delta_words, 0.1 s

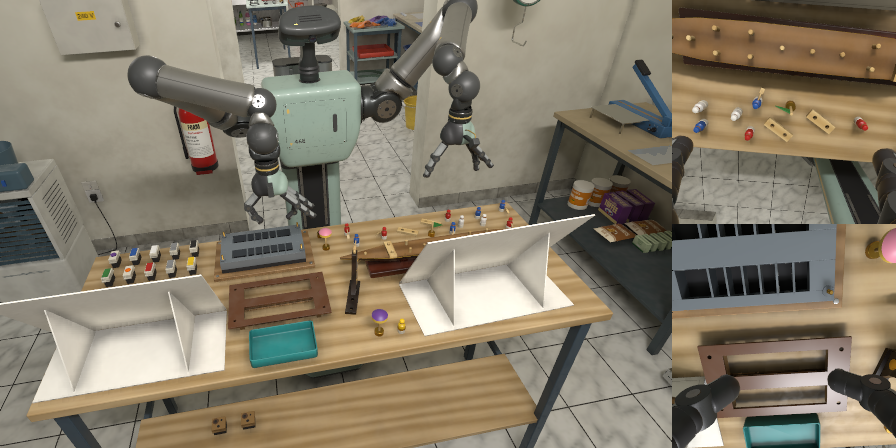R -187 646 939, 1 100 0, 98 -1 19, 60, tips 0 -40 137, 23 102 129, 0 38 138, -23 101 131. L 312 583 1071, 0 100 0, -98 0 -20, 126, tips 0 76 145, 23 -102 129, 0 -74 147, -23 -102 129. Base. Camera 850, -2 58 81, 100 3 0

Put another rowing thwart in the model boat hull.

R right 1 close 1t500500500i500500500m500500500r500502498 L right 1 tipaway 0t500500500i500499499r500499499 B495437499
